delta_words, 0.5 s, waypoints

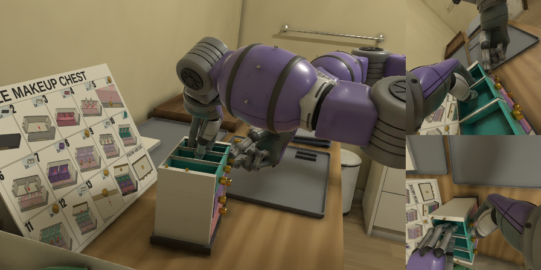R 87 297 749, -81 25 -53, 12 96 26, 2, tips 12 34 124, 16 57 126, 7 45 63, -11 44 56. L 22 292 734, -13 99 3, -21 0 -98, 3, tips 11 -37 123, 21 -55 125, 3 -56 126, -13 -56 121. Base. Camera 426, 3 32 95, 100 -9 0

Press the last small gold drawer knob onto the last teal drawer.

R left 4 away 1 cw 1 close 2t505522492i504477490m500500500r500500500 L left 1 down 7 tipnear 1 close 3t508478492i500512495m502509496r500502499 B501500500
